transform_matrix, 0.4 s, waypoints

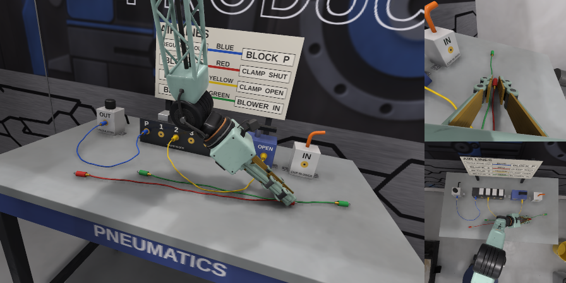R 847 -476 892, 16 -79 -60, -98 -19 0, 18. Camera 270 -383 1241, 90 20 -38, 26 -96 11
matrix: 0.115 -0.981 0.157 0.847 -0.586 -0.194 -0.787 -0.476 0.802 -0.001 -0.597 0.892; gripper: 0.018

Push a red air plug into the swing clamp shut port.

matrix: 0.115 -0.981 0.158 0.847 -0.588 -0.195 -0.785 -0.477 0.801 -0.002 -0.599 0.890; gripper: 0.000
